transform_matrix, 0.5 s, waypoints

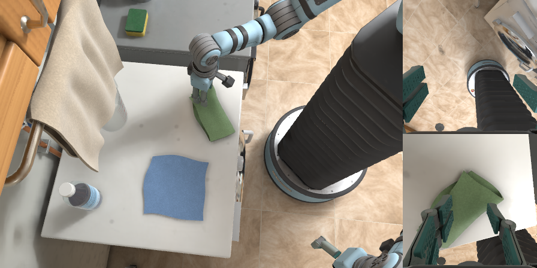R 462 -354 67, 0 0 -100, -90 -43 0, 52. L 552 212 207, 0 0 -100, 0 -100 0, 120. Camera 741 -7 963, -20 -26 -95, -78 63 -1
right matrix: 0.427 -0.904 0.002 0.462 -0.904 -0.427 -0.001 -0.354 0.002 -0.001 -1.000 0.067; gripper: 0.052
left matrix: 1.000 -0.001 -0.001 0.552 -0.001 -1.000 0.000 0.212 -0.001 0.000 -1.000 0.207; gripper: 0.120

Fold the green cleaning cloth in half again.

right matrix: 0.909 -0.416 -0.001 0.449 -0.416 -0.909 -0.001 -0.387 -0.001 0.001 -1.000 0.067; gripper: 0.045
left matrix: 1.000 -0.001 0.000 0.552 -0.001 -1.000 0.001 0.212 0.000 -0.001 -1.000 0.206
